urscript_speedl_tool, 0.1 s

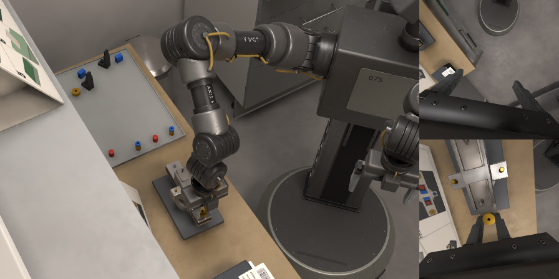R 53 1405 754, 0 100 0, 88 0 48, 25. L 434 1160 680, 0 100 0, 97 0 -25, 110. Base. Camera 1502, 4 82 57, 100 -5 0

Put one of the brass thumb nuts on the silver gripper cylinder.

speedl(in_tool([0.006, -0.001, 0.000, -0.01, 0.00, -1.48]), a=5) # right
rq_move(162) # right
speedl(in_tool([0.000, 0.000, 0.000, 0.00, 0.00, 0.00]), a=5) # left
rq_move(0) # left
set_base([0.000, 0.000, 0.00])
